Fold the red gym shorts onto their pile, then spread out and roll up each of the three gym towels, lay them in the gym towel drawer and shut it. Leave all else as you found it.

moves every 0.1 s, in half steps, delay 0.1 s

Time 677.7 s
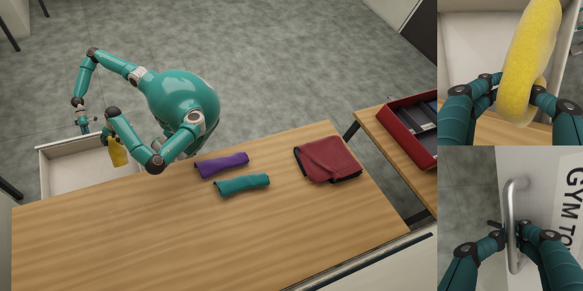C557 R333867484527564428523423440000t500497643i512500644m488501644e338793589 L387811447474597497590525536019t500523646i512486647m488487647e452777397

hold
hold
hold
hold
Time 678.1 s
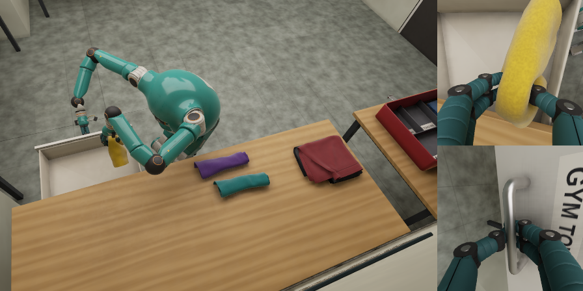C557 R333867484527564428523423440000t500497643i512500644m488501644e338793589 L387811447474597497590525536019t500523646i512486647m488487647e452777397

hold
hold
hold
hold
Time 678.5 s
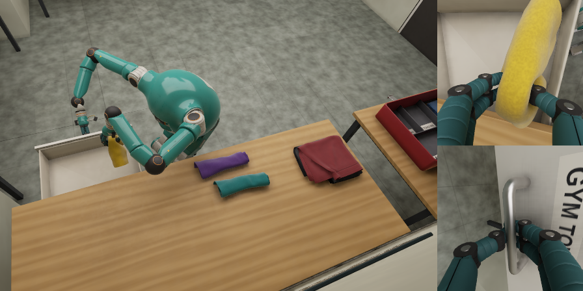C557 R333867484527564428523423440000t500497643i512500644m488501644e338793589 L387811447474597497590525536019t500523646i512486647m488487647e452777397

L495512493501500497500
L489526487501500496500
R501496502 L486532484501500496500
Ri500484491 L486528484502500495500
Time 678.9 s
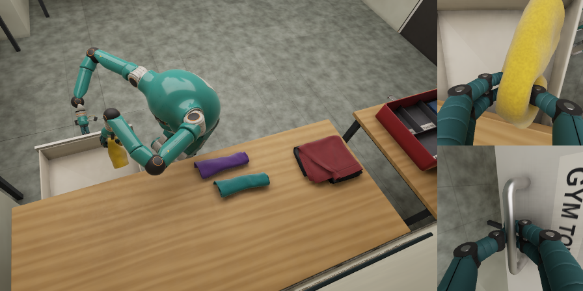C557 R333867484527564428523423440000t500497643i512500644m488501644e338793589 L386814445476597498590523536019t500523646i512486647m488487647e452779397

L488528483502500495500
L488530483501500496500
L486530484501502496500
L488530483
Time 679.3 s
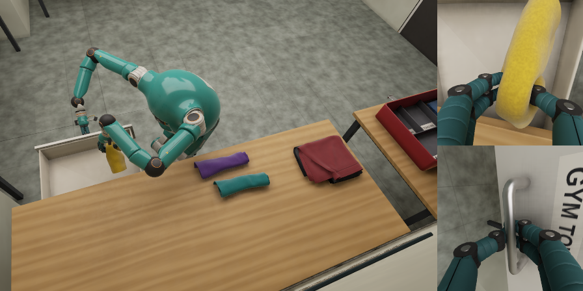C557 R333867484527564428523423440000t500497643i512500644m488501644e338793589 L383821442480598499591519536019t500523646i512486647m488487647e451783397

L493528481501500497500
L499524479502500495500
L503524480502500495500
L505526479501500496500
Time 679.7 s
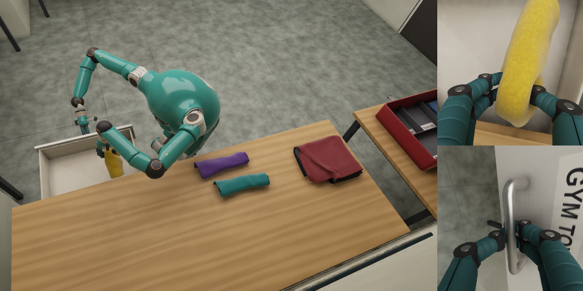C557 R333867484527564428523423440000t500497643i512500644m488501644e338793589 L381827437483598501592516536019t500523646i512486647m488487647e452787397

L503526480501500496500
L503526478502500495500
L503524478e511506494
L504524482501500497500
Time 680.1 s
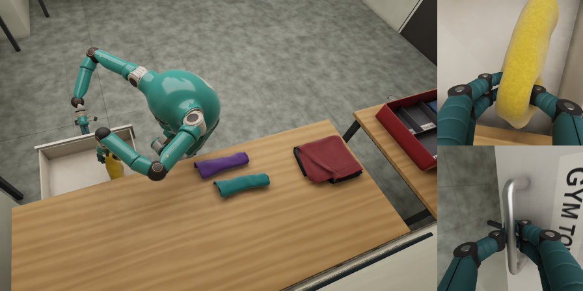C557 R333867484527564428523423440000t500497643i512500644m488501644e338793589 L382833433486599502593512536019t500523646i512486647m488487647e453790396

L505528496501500496500
L507532512501500496500
L507532519501500496500
L509534518
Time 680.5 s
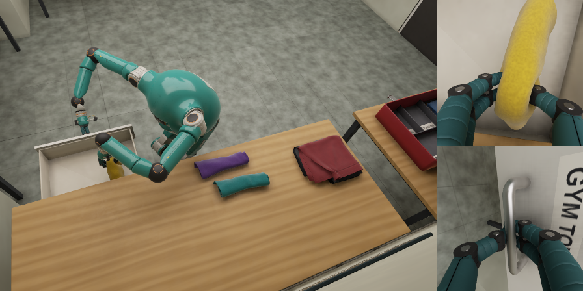C557 R333867484527564428523423440000t500497643i512500644m488501644e338793589 L382839432489599503593509536019t500523646i512486647m488487647e454793395

L509534518499500496500
L509534518501502496500
L509534518
L509536518501500497500
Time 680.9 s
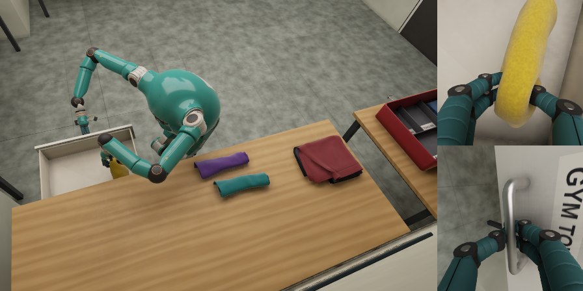C557 R333867484527564428523423440000t500497643i512500644m488501644e338793589 L384847435492600503593507536019t500523646i512486647m488487647e453797396

L507532519501500496500
L507528519501500496500
L507528519499500496500
L506528521499500496500
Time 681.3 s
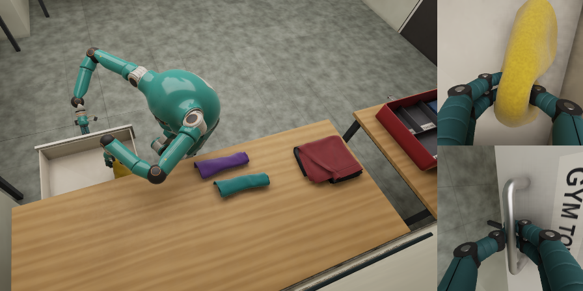C557 R333867484527564428523423440000t500497643i512500644m488501644e338793589 L386854439495600503593504535019t500523646i512486647m488487647e452801397

L506528521501500496500
L505528519
L506528517501500497500e492512507
L506526517501500496500e492508507
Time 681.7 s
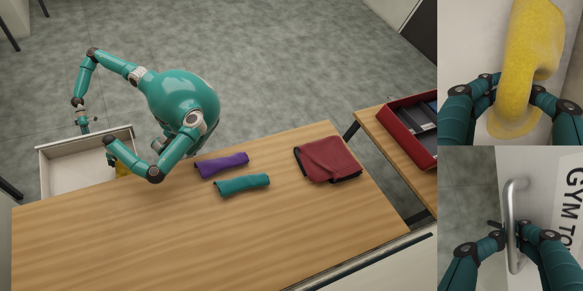C557 R333867484527564428523423440000t500497643i512500644m488501644e338793589 L387860444497600503593502536019t500523646i512486647m488487647e450805399

L504514511
L502504506t500498500
hold
hold
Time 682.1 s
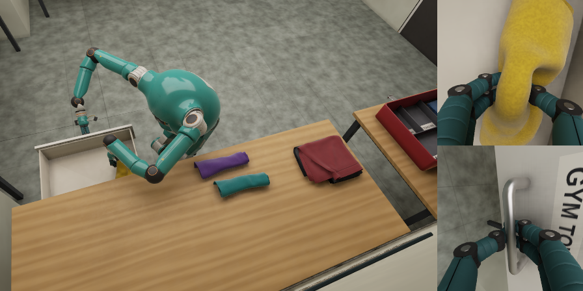C557 R333867484527564428523423440000t500497643i512500644m488501644e338793589 L388864446499600503593500536019t500523646i512486647m488487647e449806400

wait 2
L500502500
L500506500
L501508502
L501510502
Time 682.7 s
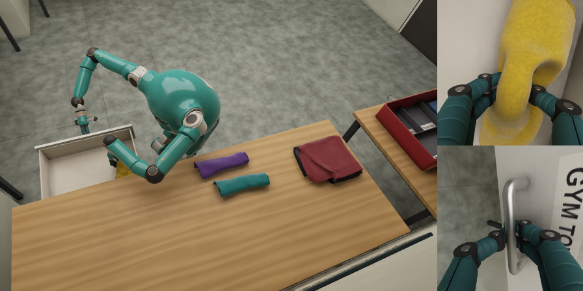C557 R333867484527564428523423440000t500497643i512500644m488501644e338793589 L388865446499600503593500536019t500523646i512486647m488487647e449806400

L501510502499500503500
hold
L500502500500500500500
hold
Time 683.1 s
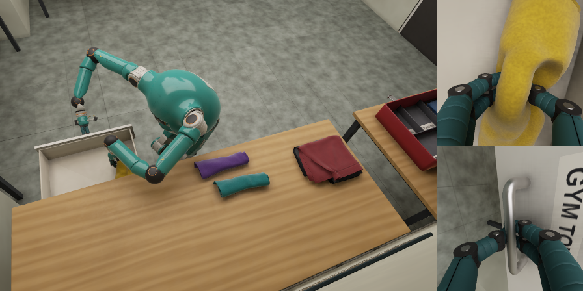C557 R333867484527564428523423440000t500497643i512500644m488501644e338793589 L387866446498600503594501535019t500523646i512486647m488487647e449807400

hold
Lt500499500i500499500m500499500
L497502499t500509500i500487501m500487501
L495502498t500523500i500471501m500471501
L493502498t500528499i500470500m500469500
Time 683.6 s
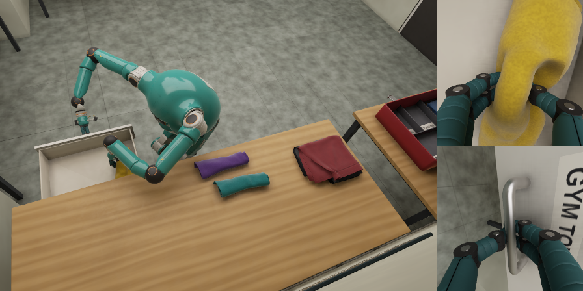C557 R333867484527564428523423440000t500497643i512500644m488501644e338793589 L387866446499600503593500535029t500527646i512480648m488481648e448807400

Lt500522499i500472498m500472498
L496498499m500483498
Li500491499
hold
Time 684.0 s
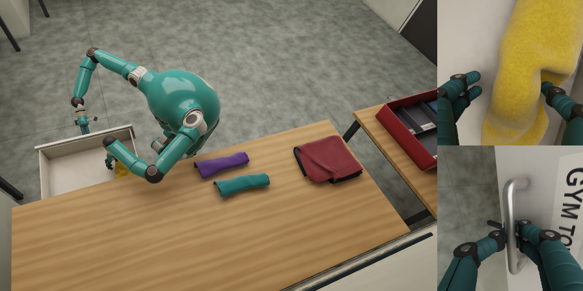C557 R333867484527564428523423440000t500497643i512500644m488501644e338793589 L386866446499600503594500535084t500552646i512450647m488451647e448807401

L501500502
hold
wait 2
L510490503502500499500
L517478505
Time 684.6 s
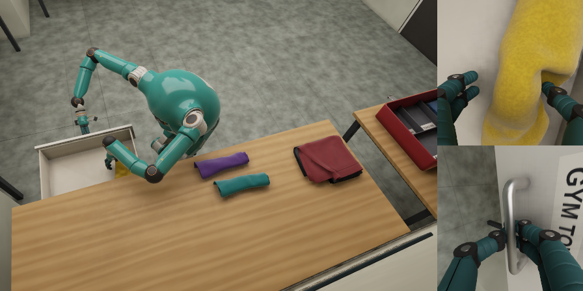C557 R333867484527564428523423440000t500497643i512500644m488501644e338793589 L386866446499600503594500535087t500553645i512448647m488449647e448807401

L513466502
L506458500498500501500
L503452501
L503454501499500503500
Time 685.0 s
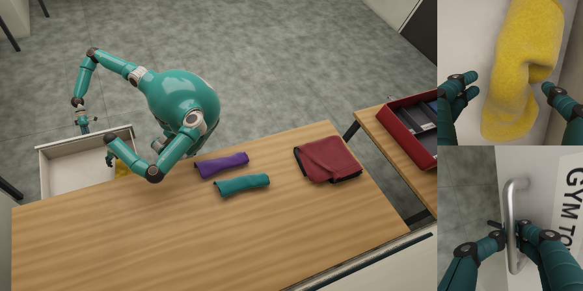C557 R333867484527564428523423440000t500497643i512500644m488501644e338793589 L388859446498600503594501535087t500553645i512448647m488448647e449804400

L502456499499500503500
L500454500499500503500
L499452503499500504500
L496448506498500505500e496466499
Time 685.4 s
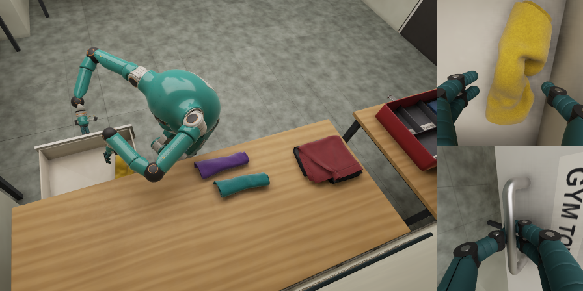C557 R333867484527564428523423440000t500497643i512500644m488501644e338793589 L388849447496600502594503535087t500553645i512448647m488448647e449799399

L495448508498500505500e492464503
L495448510498500505500
L496446508498500505500
L496446506499500504500
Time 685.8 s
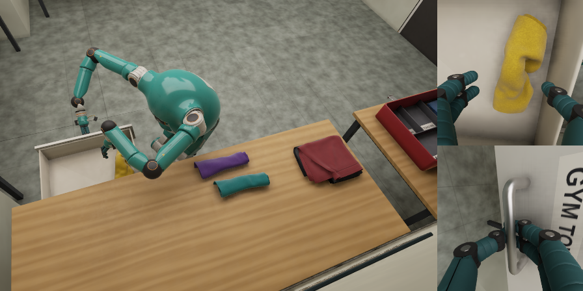C557 R333867484527564428523423440000t500497643i512500644m488501644e338793589 L387837448492600500593507535087t500553645i512448647m488448647e448792399

L494446506498500505500
L494446506498500505500
L495448508498500505500
L496450506
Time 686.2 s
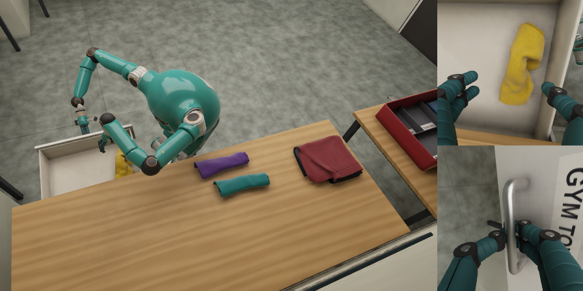C557 R333867484527564428523423440000t500497643i512500644m488501644e338793589 L386826449488599499593512535087t500553645i512448647m488448647e446786400

L498470505499500503500
hold
hold
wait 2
Re503510509
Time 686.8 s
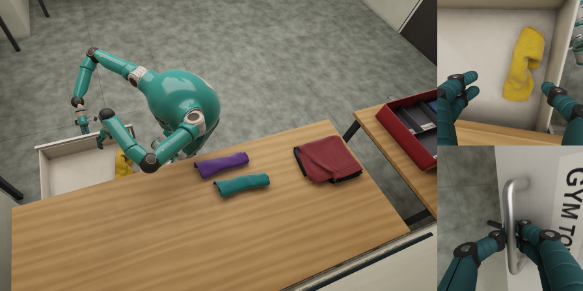C557 R333867484527564428523423440000t500497643i512500644m488500644e338793589 L385820450486599498593513535087t500553645i512448647m488448647e445782401

Re508528516 Le502496499
Re511536517
Re513542519
Re515548518
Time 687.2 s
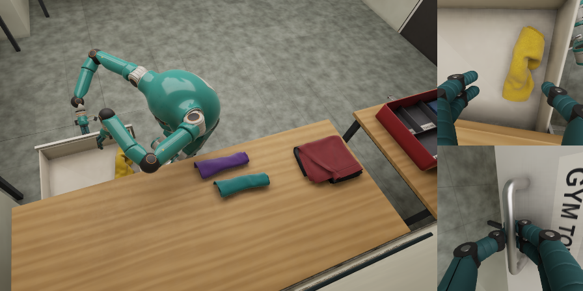C557 R333867484527564428523423440000t500497643i512500644m488500644e340798591 L385820450486599498593513535087t500553645i512448647m488448647e446781401

Re517552517
Re518556515
Re521562512
Re520554508
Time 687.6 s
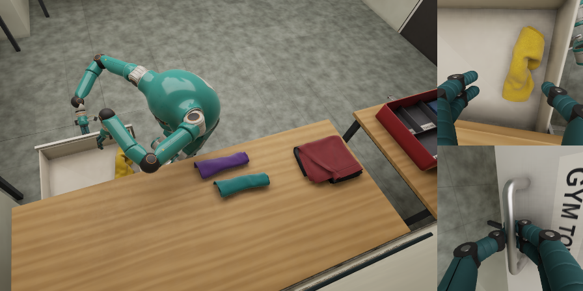C557 R333867484527564428523423440000t500497643i512500644m488500644e343810595 L385820450486599498593513535087t500553645i512448647m488448647e446782401

hold
hold
hold
Rt500509496i500496497m500495498
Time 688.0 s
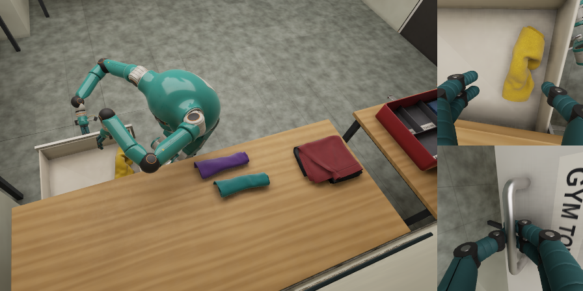C557 R333867484527564428523423440000t500497643i512500644m488500644e346818595 L385820450486599498593513535087t500553645i512448647m488448647e446781401

Rt500496502i500506502m500505502
Rt500487502i500514502m500514502
R501498502t500480502i500521502m500518502
Rt500479501m500518502
Rt500489501m500512501
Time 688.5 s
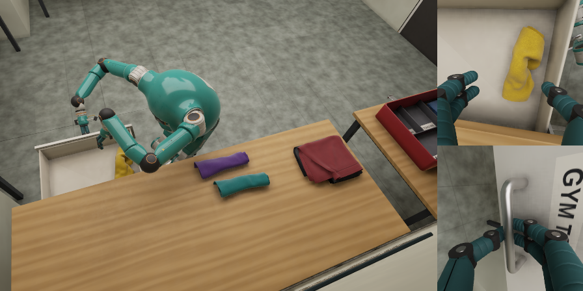C557 R333866484526564428523423440007t500486645i512511646m488511645e346817595 L385820450486599498593513535087t500553645i512448647m488448647e446781401

Rt500497500
Ri500504500
R500500500m500503500
Ri500504501
Ri500504501m500503501
Rm500503501
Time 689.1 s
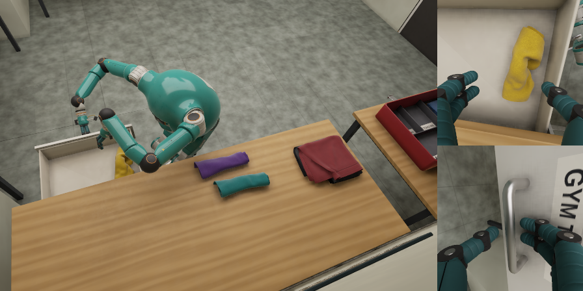C557 R333867485527564428523423440029t500476645i512522646m488522646e346817596 L385820450486599498593513535087t500553645i512448647m488448647e446781401

Ri500504501m500503501
hold
Ri500504501m500503501
R499494503m500504501
R496486512
R494482519i500504501
R491480522i500499500m500499500
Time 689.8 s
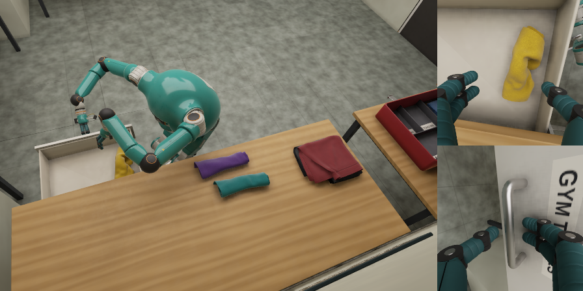C557 R332865486527564428523423440032t500476645i512525647m488525647e346816597 L385820450486599498593513535087t500553645i512448647m488448647e446781401

R491480522
R491480522i500497499m500498499
R493484517
hold
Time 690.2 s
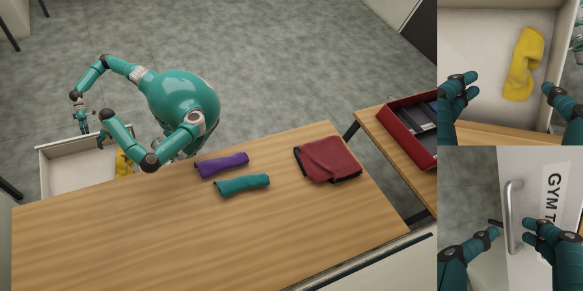C557 R331860491526564428523423440031t500476645i512524647m488524647e348813600 L385820450486599498593513535087t500553645i512448647m488448647e446781401

hold
hold
R502470499492502496500t500495500i500505500m500505500 L507500483t500489500i500508500m500508500
R505442496485502495500 L514498467498500501500t500486500i500512500m500512500
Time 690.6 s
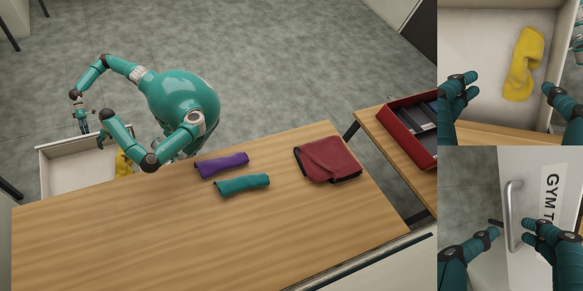C557 R330859492527564428523423441030t500476645i512523646m488523646e348813601 L385820450486599498593513535087t500553645i512448647m488449647e446781401

R507434495483502493500 L516498462i500512500m500512500
R505434496483502493500 L516500462498500501500t500494500i500512500m500512500
R503434497483504493500 L516500462496500499500i500512500m500512500
R505434496483504493500e509504507 L516498462t500496500i500512500m500511500
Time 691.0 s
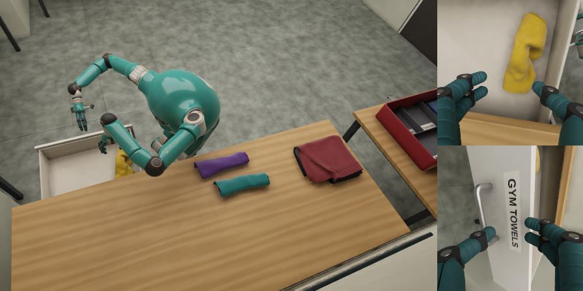C557 R331844491528553420518415451040t500471645i512528646m488528646e351814603 L389820442486599497593514535060t500540646i512462647m488462647e452782397

R507434495483502493500 L514500463498500501500t500490500i500505500m500505500
R507436491485502493500 L514502463498498501500t500497500i500501500m500501500
R513458472494506494500 L513502470497498499500t500496499i500504499m500504499
R521482452507508495500 L509502478497500499500t500497500i500502500m500502500
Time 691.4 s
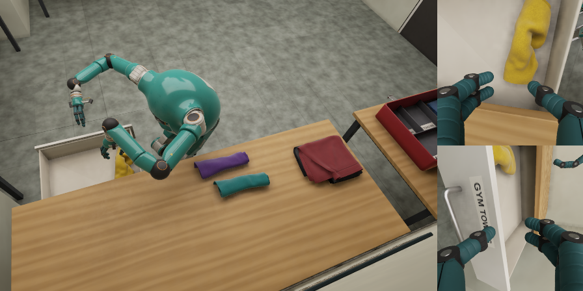C557 R333830489528542414512409460040t500471645i512528646m488528646e353816605 L392820433486599495592515535047t500534646i512469647m488469647e458782394

R526494442513508495500e461434474 L508504480497500499500
R525494440513510495500e460422466 L508506480497500497500t500494499i500503499m500503499
R525494440513510495500e460414455 L508506482497500497500t500499500i500501500m500501500
R526494442513508495500e463402452 L507504483497500499500t500499500
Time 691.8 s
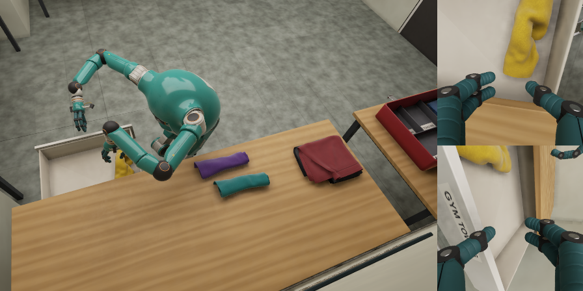C557 R338829476524549416506413451040t500471645i512528646m488528646e345803599 L393821429487599493593515535039t500529645i512473646m488473646e460782393

R521496452511508496500 L505506485
R514496463508506499500 L504502488497500499500i500499500
R511496471506506500500e485482469 L505500490
R514498469508506497500e482518473 L505502490
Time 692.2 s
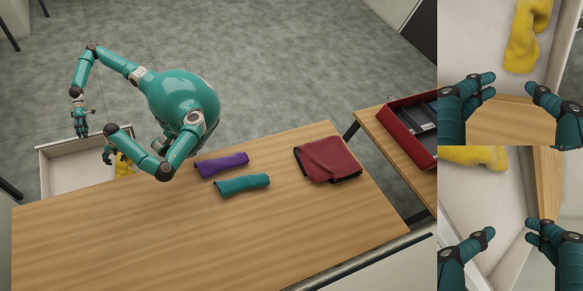C557 R342828466520555419502417444040t500471645i512528646m488528646e339785589 L395822426488599491593514535040t500529645i512472646m488472646e462783392

R520496456509506495500e472544457 L506504487499500498500
R523494451513508495500e471548443 L505504485
R523498468517514494500 L503510490499500498500
R522502490520520491500 L501512496497500499500
